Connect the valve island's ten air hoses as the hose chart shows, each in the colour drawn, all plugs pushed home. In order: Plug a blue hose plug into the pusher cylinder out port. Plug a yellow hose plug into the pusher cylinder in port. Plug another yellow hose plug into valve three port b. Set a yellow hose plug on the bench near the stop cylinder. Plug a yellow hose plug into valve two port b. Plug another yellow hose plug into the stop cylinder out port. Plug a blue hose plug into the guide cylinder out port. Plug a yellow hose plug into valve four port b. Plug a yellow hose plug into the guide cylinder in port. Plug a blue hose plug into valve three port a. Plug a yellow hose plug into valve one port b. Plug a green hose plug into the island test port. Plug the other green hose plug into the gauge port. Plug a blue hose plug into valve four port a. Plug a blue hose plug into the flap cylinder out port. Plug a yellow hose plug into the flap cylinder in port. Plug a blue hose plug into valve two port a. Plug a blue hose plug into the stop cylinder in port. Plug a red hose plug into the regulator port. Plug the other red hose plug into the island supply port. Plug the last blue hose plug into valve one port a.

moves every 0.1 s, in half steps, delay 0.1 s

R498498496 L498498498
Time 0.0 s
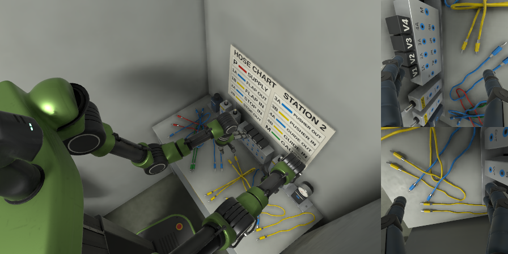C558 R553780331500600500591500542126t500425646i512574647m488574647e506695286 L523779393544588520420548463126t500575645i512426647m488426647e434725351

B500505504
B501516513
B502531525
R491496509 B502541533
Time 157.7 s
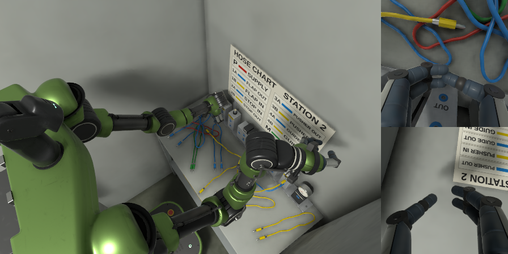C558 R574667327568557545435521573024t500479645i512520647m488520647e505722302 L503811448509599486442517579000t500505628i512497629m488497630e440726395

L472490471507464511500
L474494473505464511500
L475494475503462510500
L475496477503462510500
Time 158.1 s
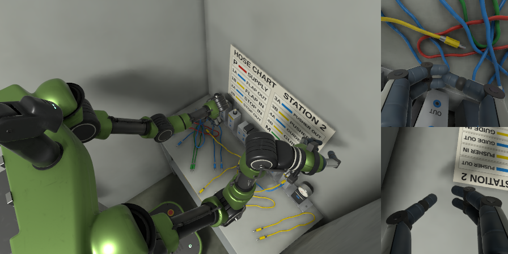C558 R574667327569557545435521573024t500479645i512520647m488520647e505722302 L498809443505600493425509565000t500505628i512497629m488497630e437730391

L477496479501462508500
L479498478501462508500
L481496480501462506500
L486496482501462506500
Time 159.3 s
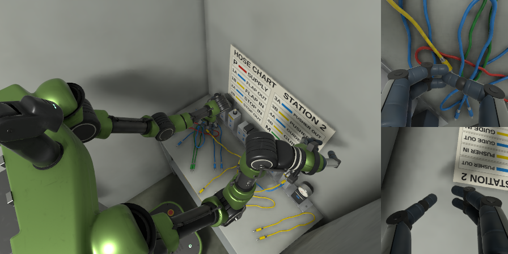C558 R574667327569557545435521573024t500479645i512520647m488520647e505722302 L492808436499600495401500513000t500505628i512497629m488497630e439728392

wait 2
Lt500498501i500501501m500501501
Lt500511512i500489511m500489511
Lt500539521i500468521m500468521
Lt500555518i500445517m500445517
Lt500559506i500448509m500448509
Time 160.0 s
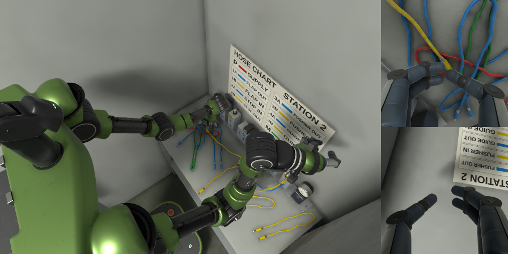C558 R574667327569557545435521573024t500479645i512520647m488520647e505722302 L492808436499600494401500513013t500516640i512486641m488486641e439728392

Li500463499m500463499
Li500480496m500479496
Li500488496m500488496
hold
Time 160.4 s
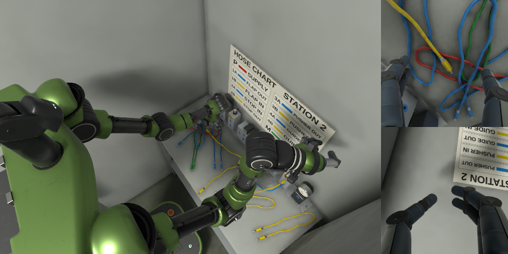C558 R574667327569557545435521573024t500479645i512520647m488520647e505722302 L492808436499600494401500513123t500574647i512434649m488434649e439728392

L498498500500498500500t500493499i500504498m500504498
L496498502500494500500t500488499i500511499m500510499
L493500505500488500500i500511499m500511499
L491502505498482498500t500490500i500511500m500511500
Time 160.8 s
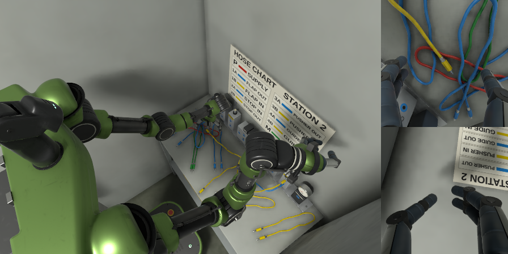C558 R574667327569557545435521573024t500479645i512520647m488520647e505722302 L492808436499600494401500511117t500568646i512434647m488434647e439728392

L489504507498478498500t500488500i500512500m500512500
L489504509498474498500t500488500i500513500m500512500
L489504507498472496500t500489500i500512500m500512500
L489506505497468494500t500489500i500512500m500512500
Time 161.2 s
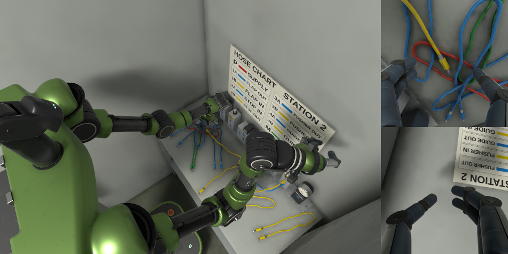C558 R574667327569557545435521573024t500479645i512520647m488520647e505722302 L490809438501600493400501498089t500555646i512449647m488448647e439727395

L488508503499466492500t500488500i500512500m500512500
L492508503499466492500t500489500i500512500m500512500
L492508501499466490500t500488500i500512500m500512500
L496508499499466488500t500488500i500512500m500512500
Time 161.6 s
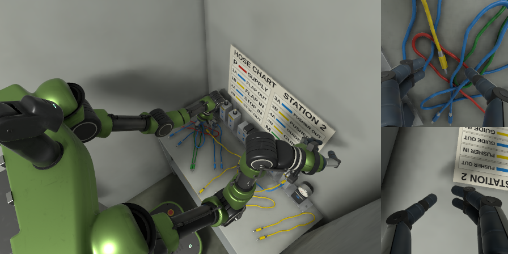C558 R574667327569557545435521573024t500479645i512520647m488520647e505722302 L489811439506600493403504478062t500541646i512462647m488462647e437728397

L496508497500468486500t500488500i500512500m500512500
L496508499500474486500t500488500i500512500m500512500
L496506499500480488500t500487500i500510500m500511500
L498504498501484492500t500495498i500503499m500503499
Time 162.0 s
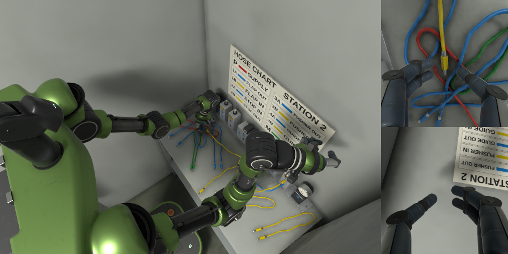C558 R574667327569557545435521573024t500479645i512520647m488520647e505722302 L489813439515599495410512459034t500527646i512476647m488475647e432732396

L498506496501488492500t500497500i500502500m500502500
L500510496505492489500t500496499i500502499m500502499
L499512492505494489500t500490497i500507498m500508498
L502508488503496494500t500499500i500501500m500501500
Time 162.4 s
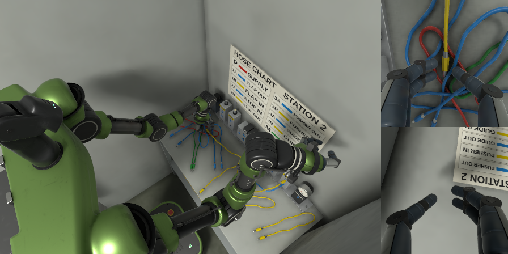C558 R574667327569557545435521573024t500479645i512520647m488520647e505722302 L489814439521598497414517452022t500520645i512481646m488480646e428734394

L508502483500498498500t500495498i500504499m500504499
L510498483498498502500t500503502i500499501m500499501
L508500485495498507500t500499500i500501500m500501500
L507500491491498511500t500494499i500504499m500505499
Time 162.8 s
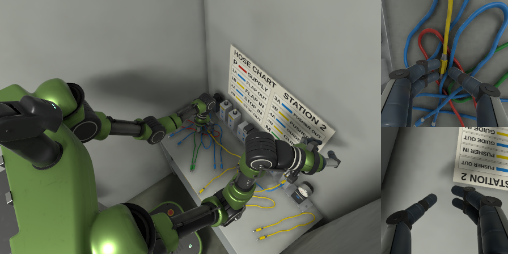C558 R574667327569557545435521573024t500479645i512520647m488520647e505722302 L490815436523597499416519450013t500515644i512485645m488485645e427736393

L504502498490500515500t500502501i500499501m500499501
L502502500488500518500t500504502
L500500500490500515500t500507502
Lt500505502
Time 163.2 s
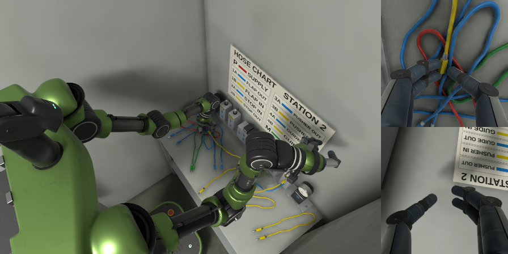C558 R574667327569557545435521573024t500479645i512520647m488520647e505722302 L491816436515599493415509449013t500515645i512485646m488485646e435729398

Lt500504501
hold
L496496497
Lt500501500
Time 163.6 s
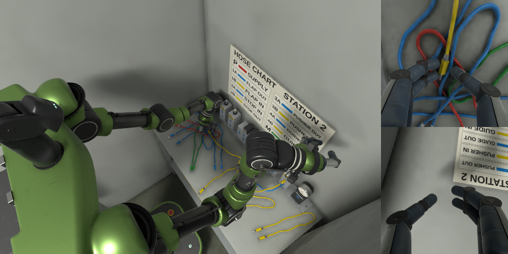C558 R574667327569557545435521573024t500479645i512520647m488520647e505722302 L491816436511599490414504449019t500520646i512484647m488484647e439724401

hold
Lt500499500
hold
hold
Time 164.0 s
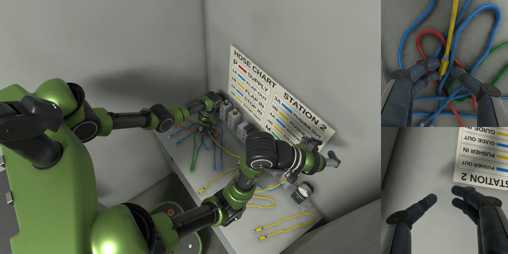C558 R574667327569557545435521573024t500479645i512520647m488520647e505722302 L491816436511599490414504449019t500520646i512484647m488484647e438724401

hold
Lt500499500
L498494496500502502500
L498488496498504502500
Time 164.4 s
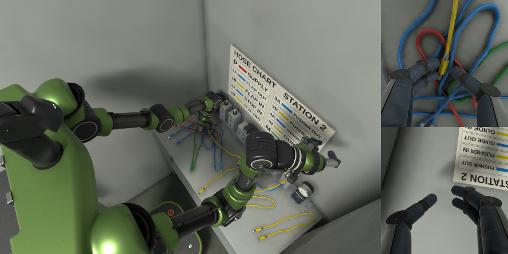C558 R574667327569557545435521573024t500479645i512520647m488520647e505722302 L491816436511599490414504449018t500519646i512484647m488484647e438724401

L497480494499508504500
L499476494497512504500t500500499
L501478490497516504500
L503482490498516502500
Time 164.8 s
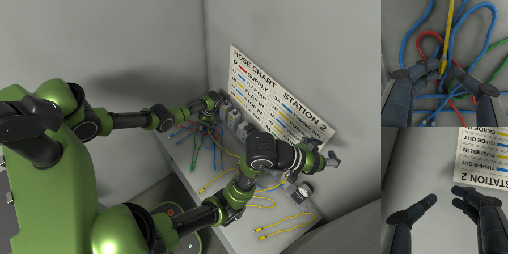C558 R574667327569557545435521573024t500479645i512520647m488520647e505722302 L491814435508599489412502452017t500518646i512484647m488483647e439723400

L503488490500514502500
L503492490
L501494494500506500500
hold
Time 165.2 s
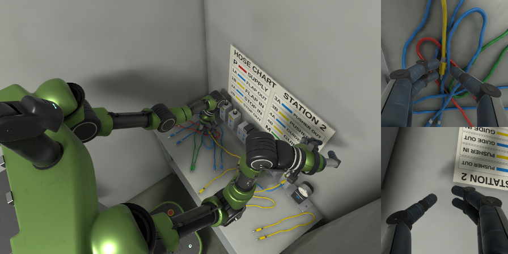C558 R574667327569557545435521573024t500479645i512520647m488520647e505722302 L492812434506599488408500460017t500518645i512484647m488483647e441723400

hold
hold
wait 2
L496496497
hold
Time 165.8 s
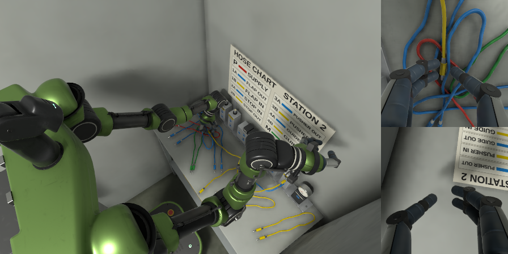C558 R574667327569557545435521573024t500479645i512520647m488520647e505722302 L492812434506599487408500461017t500518645i512484647m488483647e441722400

L496496497
hold
hold
L509498507502502498500
L518500516503502494500
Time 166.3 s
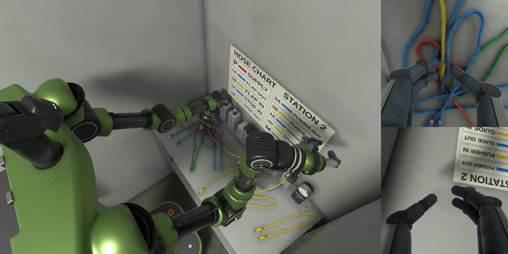C558 R574667327569557545435521573024t500479645i512520647m488520647e505722302 L492811433506599487408500461017t500518645i512484647m488483647e441723399

L518504516507502491500
L507508507507502491500
L496508499507502489500
L487502494507500489500
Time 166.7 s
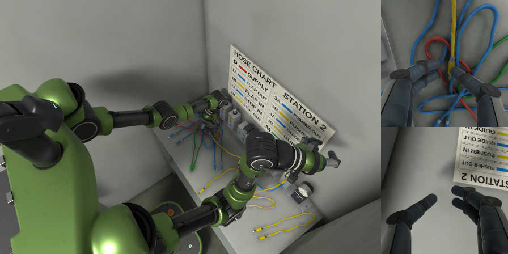C558 R575667327568557545435521573024t500479645i512520647m488520647e505722302 L495813436510599490407505463017t500518645i512484647m488483647e443720401

L483502492508500487500
L485500490509500489500
L483502490507500489500t500500501
L481500490507500489500
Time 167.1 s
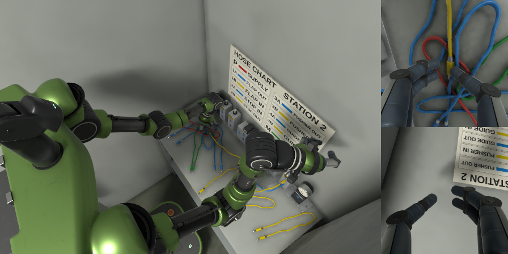C558 R574667327569557545435521573024t500479645i512520647m488520647e505722302 L493813435517598495408514463017t500518645i512484647m488483647e434731395

L479500491507500489500
L479498493507500491500
L485498494
hold
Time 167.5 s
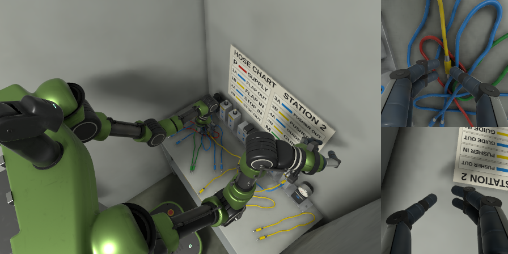C558 R574667327568557545435521573024t500479645i512520647m488520647e505722302 L490813434523597499409521464016t500517646i512484647m488483647e426738389

hold
Lt500502500
hold
hold
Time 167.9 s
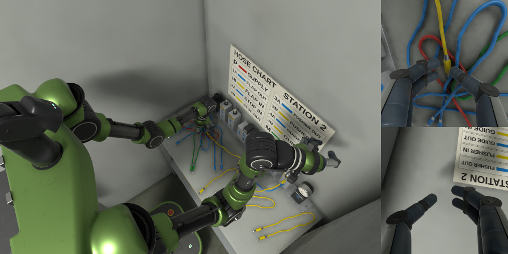C558 R574667327569557545435521573024t500479645i512520647m488520647e505722302 L490813434524597500409522464016t500517645i512484647m488483647e425739388

hold
hold
hold
hold
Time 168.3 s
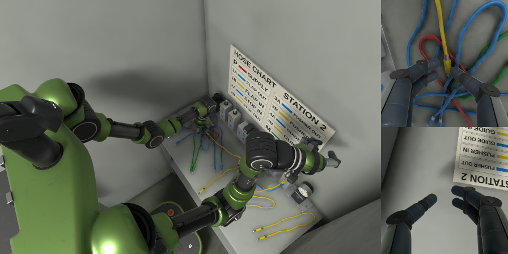C558 R574667327569557545435521573024t500479645i512520647m488520647e505722302 L490813434524597500409522464017t500518645i512484647m488483647e425739388

L502492498498492500500t500501500m500501500
L504488498494484501500t500497499i500503499m500503499
L506490497494478499500t500498500i500502500m500502500
L504498500494476499500t500498499i500502499m500502499
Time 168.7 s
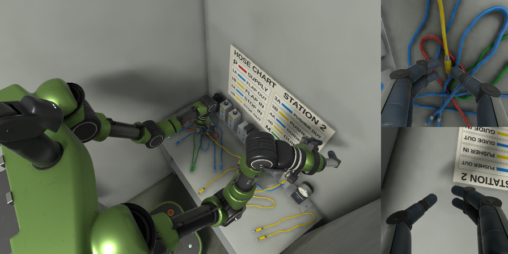C558 R574667327569557545435521573024t500479645i512520647m488520647e505722302 L490812434523597499412521458015t500517645i512485646m488485646e426738389

L502506500496478499500t500495499i500504499m500504499
L500508502498484498500t500499500i500501500m500501500
L500510502t500497499i500502499m500503499
L498512500t500502501i500498501m500498501
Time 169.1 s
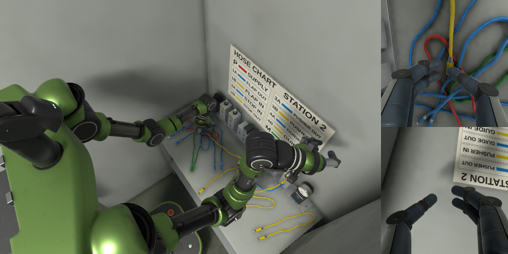C558 R574667327569557545435521573024t500479645i512520647m488520647e505722302 L491813434524597499417520448009t500513644i512487646m488487646e426737390

L498512496498500502500
L495510495497500504500t500503502
L496506497497500504500
hold
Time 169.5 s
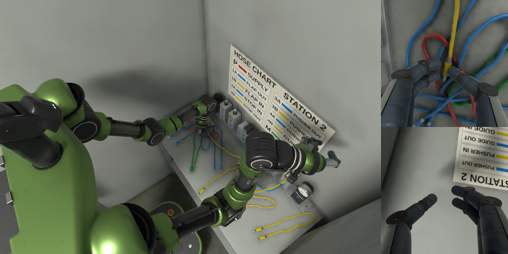C558 R574667327569557545435521573024t500479645i512520647m488520647e505722302 L491815434523597499417519447011t500514645i512486646m488486646e427736391

Lt500503501
Lt500504501
hold
Lt500504502
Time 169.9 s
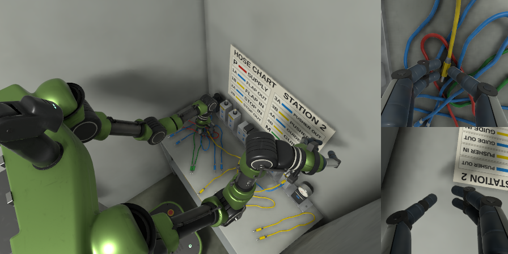C558 R574667327569557545435521573024t500479645i512520647m488520647e505722302 L491816434522598498417518447011t500514645i512486646m488486647e427736392

Lt500504502
Lt500505502
hold
hold
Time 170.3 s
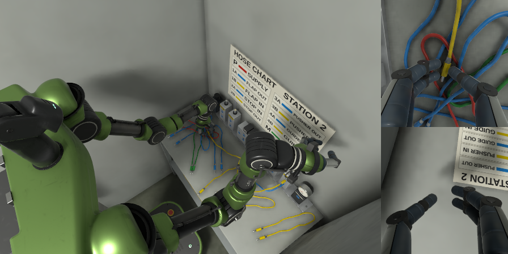C558 R574667327569557545435521573024t500479645i512520647m488520647e505722302 L491816434522598498417518447012t500515646i512486646m488486647e428736392

L498502498495508509500t500505501i500499500
L500502498490514517500t500508501i500496500m500496500
L502502498488514520500t500511500i500495500m500495500
L500500498490510517500i500497500m500496500
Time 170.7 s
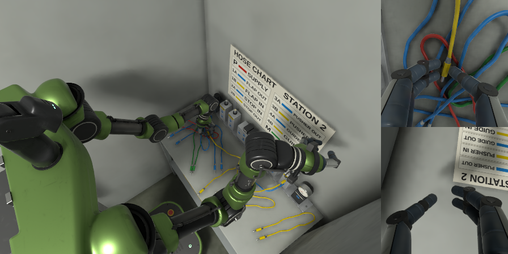C558 R574667327569557545435521573024t500479645i512520647m488520647e505722302 L491816434518598495415512449014t500517646i512485646m488485647e431732394

Lt500515500i500489500m500491500
L496498499t500514500i500488500m500492500
Lt500512500i500487500m500492500
Li500490501m500494501
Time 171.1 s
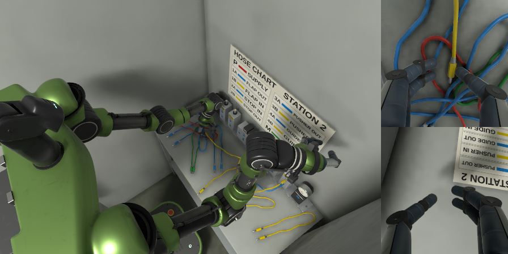C558 R575667327568557545435521573024t500479645i512520647m488520647e505722302 L491816434509599490412503453034t500529645i512478646m488478646e438725399

Li500492501m500495500
Lt500502500i500494501
Lt500500501m500497500
Lt500499500i500496501
